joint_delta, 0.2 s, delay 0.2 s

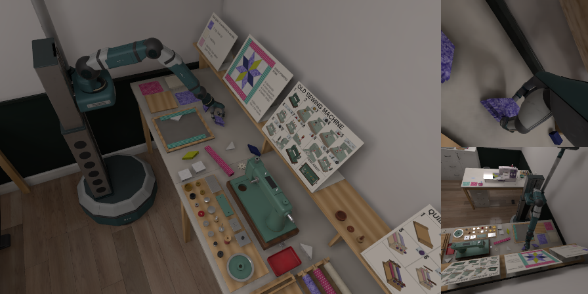R joints 18 66 80 -5 -22, 703 -204 36, 0 -24 -97, 100 -1 0, 23, tips 15 20 124, 15 72 125, 6 43 69. Torso joints 687. Base. Camera 97 -1354 1247, 32 58 -75, 91 -42 7

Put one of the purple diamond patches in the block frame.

R517416645429467485t500505499i500496499m500500500 B500500500
